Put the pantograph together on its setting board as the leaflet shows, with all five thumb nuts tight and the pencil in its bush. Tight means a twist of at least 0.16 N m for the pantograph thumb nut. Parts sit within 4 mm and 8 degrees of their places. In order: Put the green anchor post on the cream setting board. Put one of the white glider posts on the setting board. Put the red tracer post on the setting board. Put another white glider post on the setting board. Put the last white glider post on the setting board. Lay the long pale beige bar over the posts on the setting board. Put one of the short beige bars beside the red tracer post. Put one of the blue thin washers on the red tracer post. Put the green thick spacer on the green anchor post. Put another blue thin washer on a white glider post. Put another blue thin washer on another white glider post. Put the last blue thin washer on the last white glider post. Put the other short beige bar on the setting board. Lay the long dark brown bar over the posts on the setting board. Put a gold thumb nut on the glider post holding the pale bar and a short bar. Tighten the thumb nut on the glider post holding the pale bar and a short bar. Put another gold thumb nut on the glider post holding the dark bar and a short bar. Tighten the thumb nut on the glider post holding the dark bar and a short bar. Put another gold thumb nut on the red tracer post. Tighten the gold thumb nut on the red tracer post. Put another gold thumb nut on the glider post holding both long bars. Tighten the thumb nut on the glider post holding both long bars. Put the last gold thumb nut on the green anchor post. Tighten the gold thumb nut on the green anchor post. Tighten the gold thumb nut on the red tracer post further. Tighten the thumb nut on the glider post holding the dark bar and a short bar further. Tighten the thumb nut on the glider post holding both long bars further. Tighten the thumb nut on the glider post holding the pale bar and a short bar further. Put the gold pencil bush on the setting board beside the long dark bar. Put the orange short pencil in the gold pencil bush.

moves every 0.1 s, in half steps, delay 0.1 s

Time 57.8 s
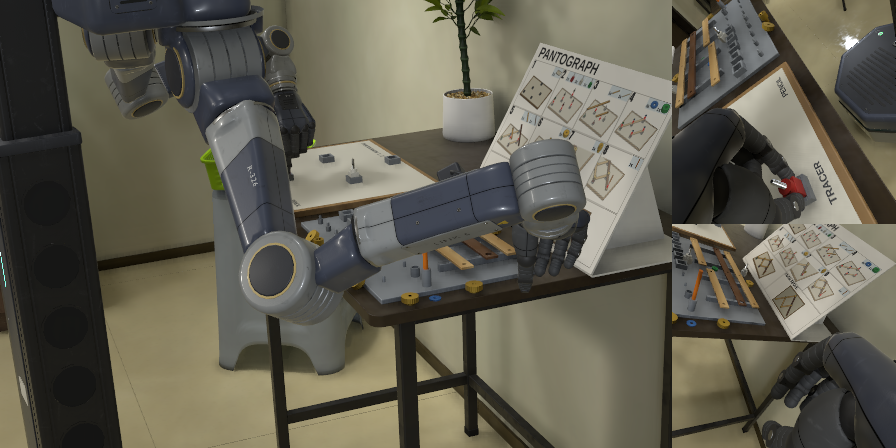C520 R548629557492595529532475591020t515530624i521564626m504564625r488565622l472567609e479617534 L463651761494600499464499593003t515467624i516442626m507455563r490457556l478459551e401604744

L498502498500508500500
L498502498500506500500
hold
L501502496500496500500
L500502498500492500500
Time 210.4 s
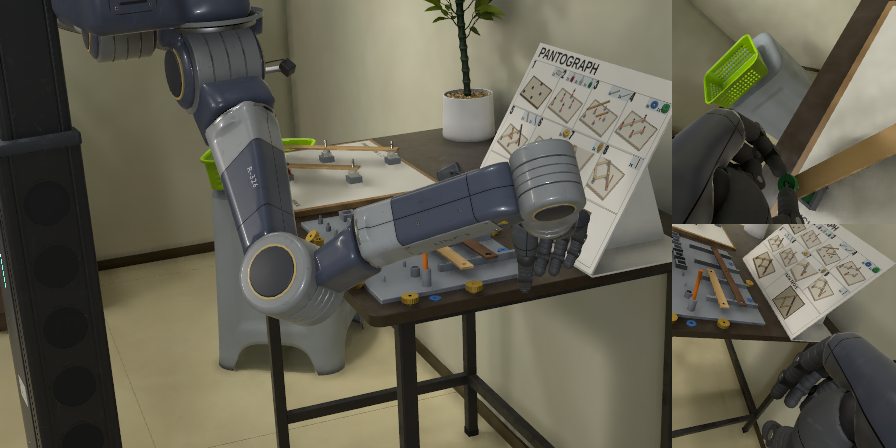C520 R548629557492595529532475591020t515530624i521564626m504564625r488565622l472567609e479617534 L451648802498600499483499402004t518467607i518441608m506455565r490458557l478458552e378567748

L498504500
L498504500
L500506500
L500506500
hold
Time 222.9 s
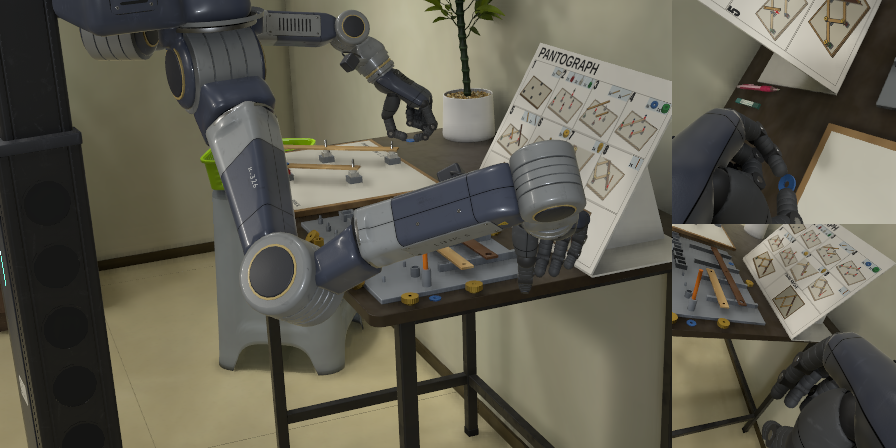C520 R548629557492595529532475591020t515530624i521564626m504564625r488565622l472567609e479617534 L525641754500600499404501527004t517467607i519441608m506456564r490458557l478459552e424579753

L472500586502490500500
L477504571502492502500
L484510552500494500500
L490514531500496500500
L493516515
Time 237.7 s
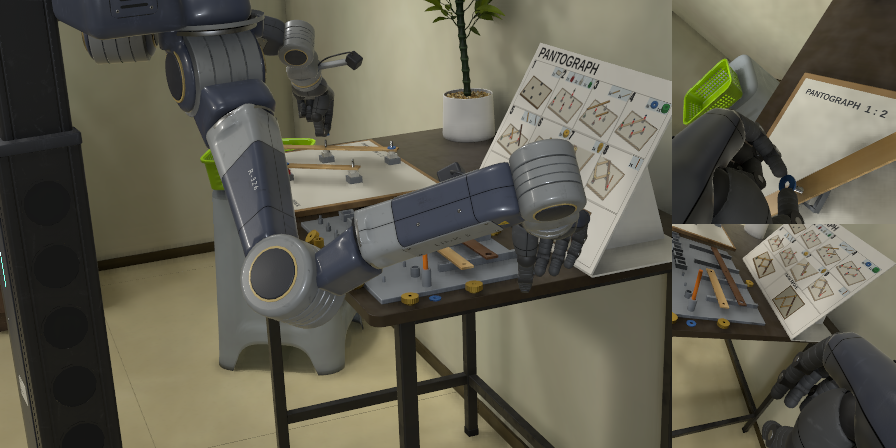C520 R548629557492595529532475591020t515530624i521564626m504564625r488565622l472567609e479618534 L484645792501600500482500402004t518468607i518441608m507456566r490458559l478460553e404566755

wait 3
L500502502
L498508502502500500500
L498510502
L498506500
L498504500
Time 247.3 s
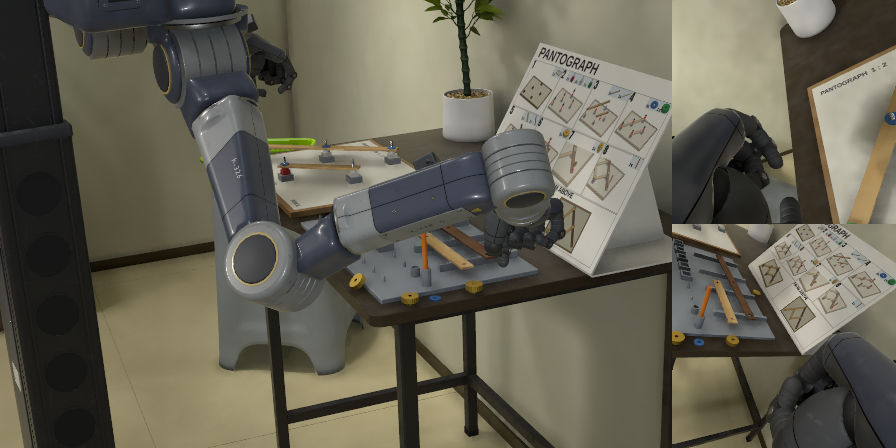C520 R542628568492595529532475591000t527549584i517551626m506544579r490540570l478539567e474618546 L458627808501600499419500441016t517475607i517432608m507457574r490460566l479461559e368561756

R498490502500502500500t497498498r500500498l501500495
R494458509496514499500t498498498m500500497l500500497
R489428516492526499500i500498500
R482418531490532498500
R475424546492534499500
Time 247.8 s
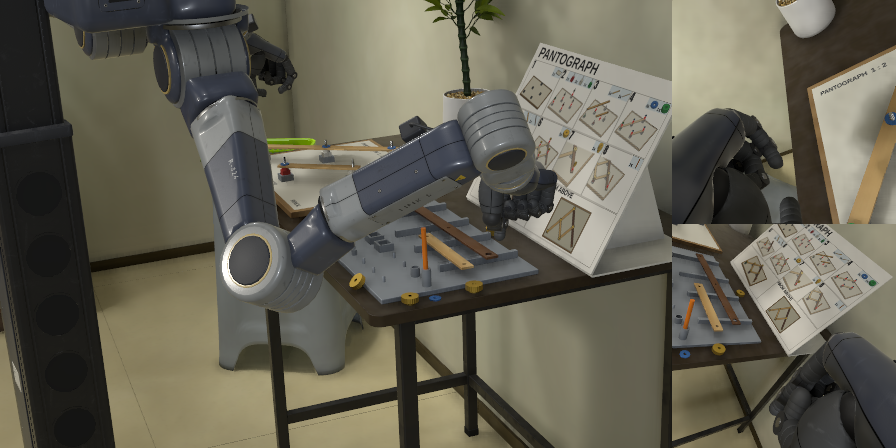C520 R541618571496596526544478587000t521544581i517549625m506544574r490540566l478538560e473618545 L458627808500600499419500441016t517475607i517432608m507457574r490460566l479461559e368561756

R466446563492536499500e481512505
R461470578492536500500e480518510
R458488584491534502500e485522517
R458498586491534502500e492522523
R458514584491534502500e493526527
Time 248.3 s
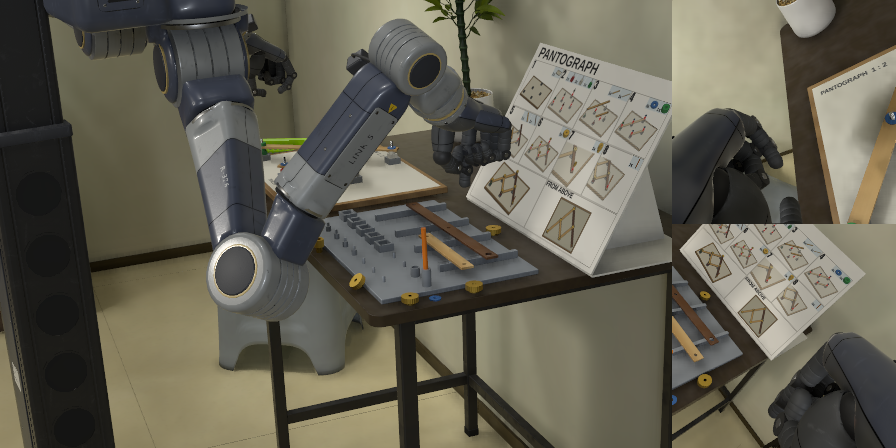C520 R531608590503599517570486570000t521544580i517546624m506543574r490540566l478538560e469621547 L458627808501600499419500441016t517475607i517432608m507457574r490460566l479461559e369561757

R459530578493534503500e492530533
R468552563493536505500
R475570548493536505500
R481582535493534505500
R487580524491532504500e426556602
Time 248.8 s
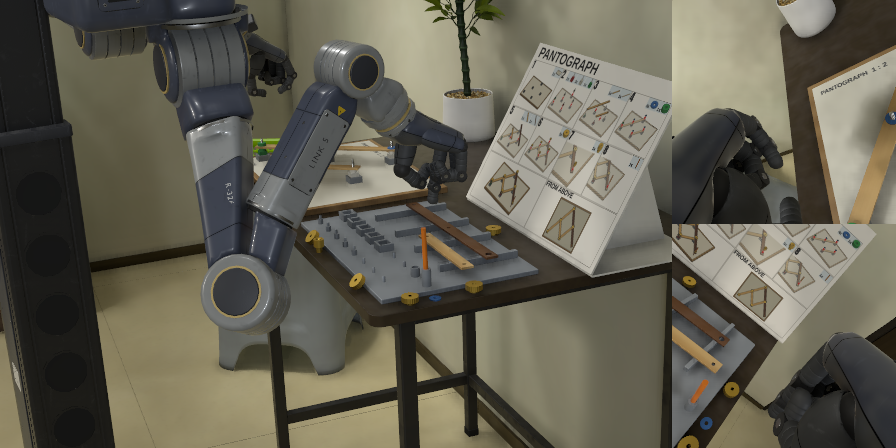C520 R522621608504600508590493544000t521544580i517546624m506543574r490540566l478538560e463631559 L458627808500600499419500441016t517475607i517432608m507457574r490460566l479461559e369561757

R492556513493522503500e442536581
R497532506496512499500e464522564
R500522500498510500500e469522602
R500520502498508502500e466518659
R499520506498508502500e467500675
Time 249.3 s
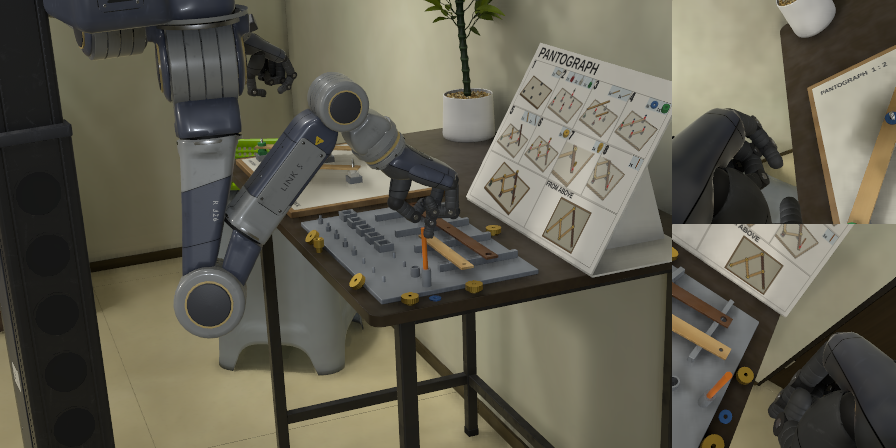C520 R521633611503600504596496528000t521544580i517546624m506543574r490540566l478538560e449642585 L458627808501600499419500441016t517475607i517432608m507457574r490460566l479461559e368561756

R495520505498508502500e469482657
R493524503498508502500e467476612
R493524503498508502500e467478567
R495532503497512504500e457478543
R497546507497518504500e443470546
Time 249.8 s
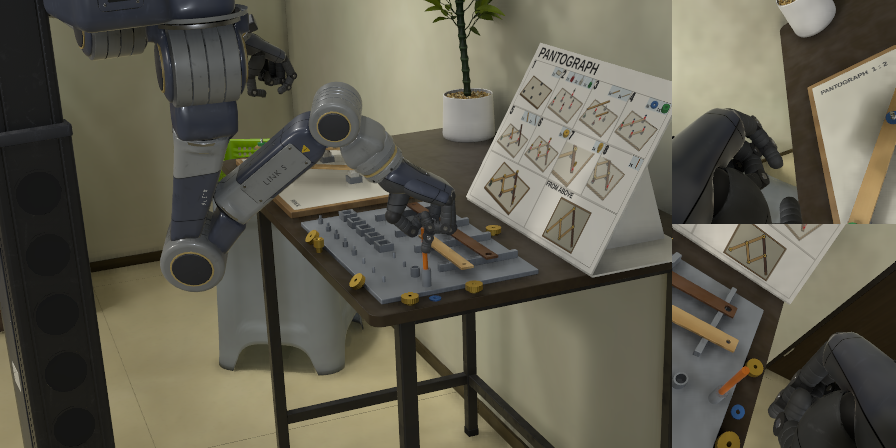C520 R520639613502600502598498521000t521544580i517546624m506543574r490540566l478538560e440638620 L458627809501600499419500441016t517475607i517432608m507457574r490460566l479461559e368561756

R495548507495516503500e443468542
R495538505496510501500
R498524502498506502500
hold
hold
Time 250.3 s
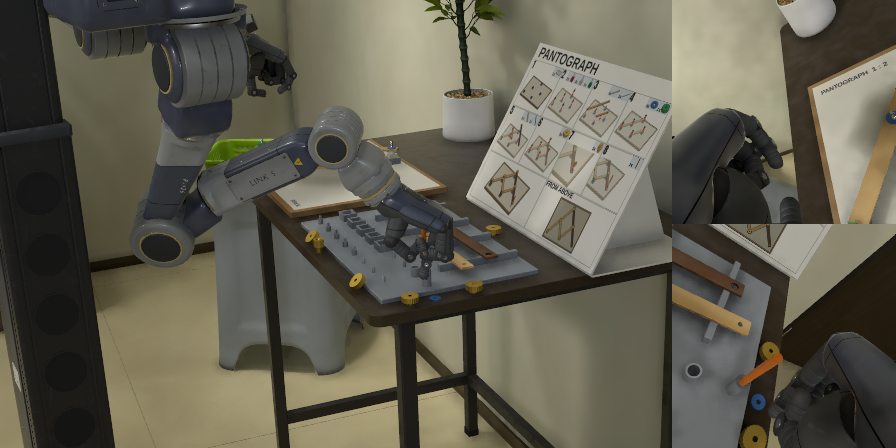C520 R519649614499600499599501511000t521544580i517546624m506543574r490540566l478538560e429632629 L458627809501600499419500441016t517475607i517432608m507457574r490460566l479461559e369561756

hold
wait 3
R501500496
R501500494
hold
hold
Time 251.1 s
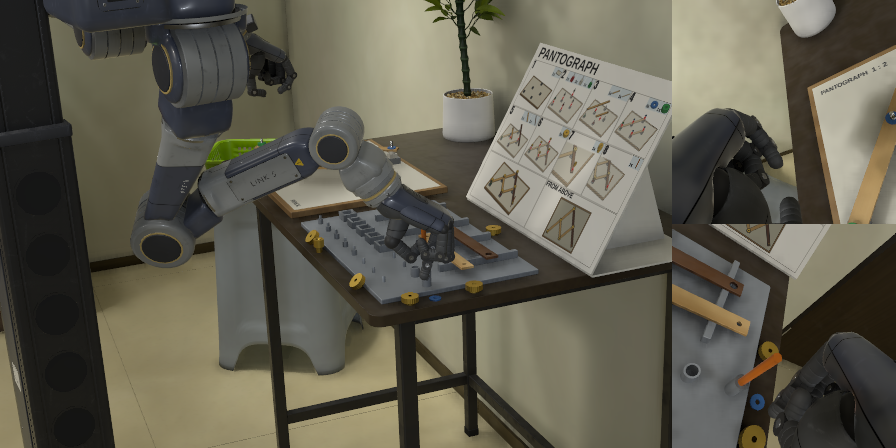C520 R519649614499600499599501510000t521544580i517546624m506543574r490540566l478538560e429632628 L458627809501600499419500441016t517475607i517432608m507457574r490460566l479461559e369561756

R498502498
R498510500502500498500
R498520500
R498524500
R496522499
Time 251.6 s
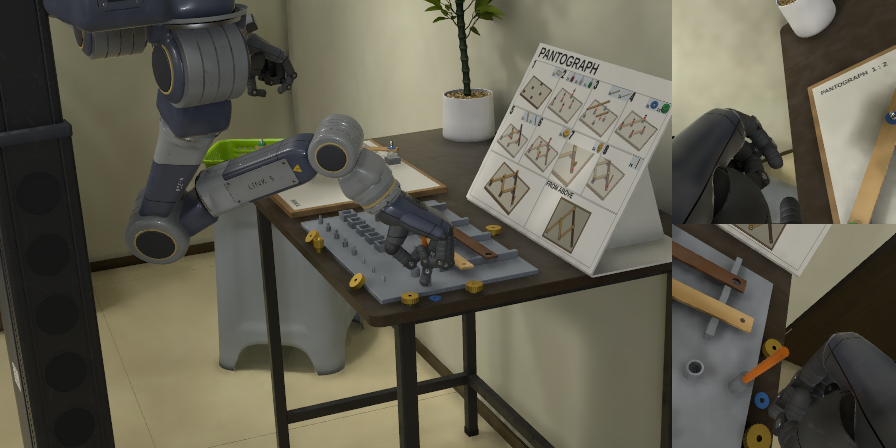C520 R519652614499600500599501510000t521544580i517546624m506543574r490540566l478538560e427631630 L458627809501600499419500441016t517475607i517432608m507457574r490460566l479461559e368561756

R496518499
R498512498
R500508498
R500506498
R498506498
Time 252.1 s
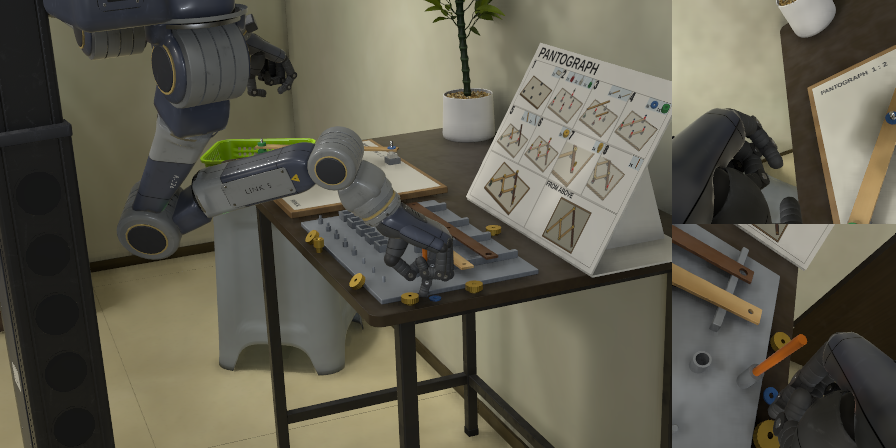C520 R519656614500600500599500510000t521544580i517546624m506543574r490540566l478538560e425629631 L458627809501600499419500441016t517475607i517432608m507457574r490460566l479461559e369561756

hold
R496502497
R494500497
R491498494
R487498492
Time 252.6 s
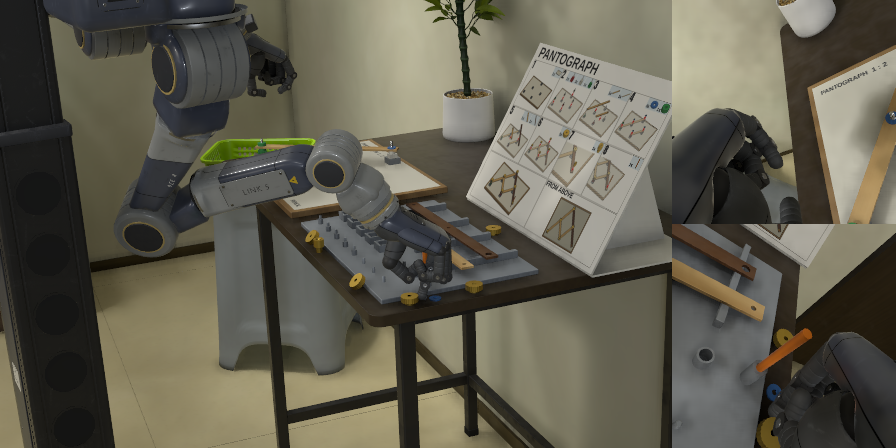C520 R518657614500600500599500510000t521544580i517546624m506543574r490540566l478538560e424628631 L458627809501600499419500441016t517475607i517432608m507457574r490460566l479461559e369561756

R485500493
R485500495e487486514
R485500493
R485500491
R485500491
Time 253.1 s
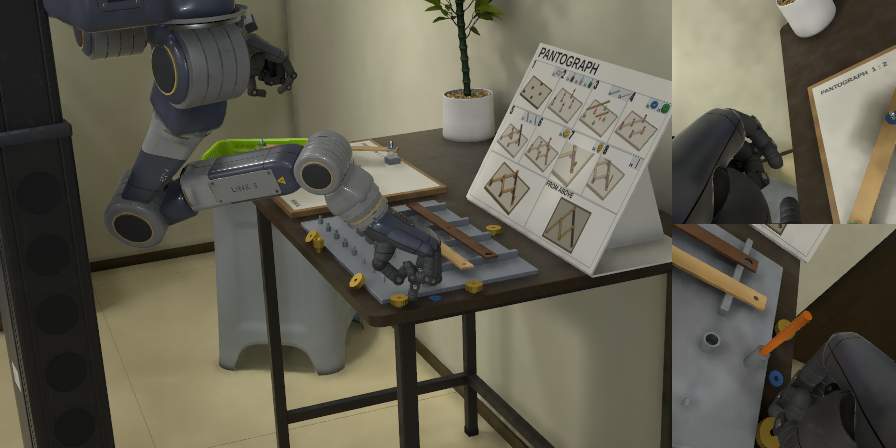C520 R514657613500600500599500510000t521544580i517546624m506543574r490540566l478538560e420626633 L458627809501600499419500441016t517475607i517432608m507457574r490460566l479461559e369561756

R485500493
R487500495
R491500496
R494500497
hold
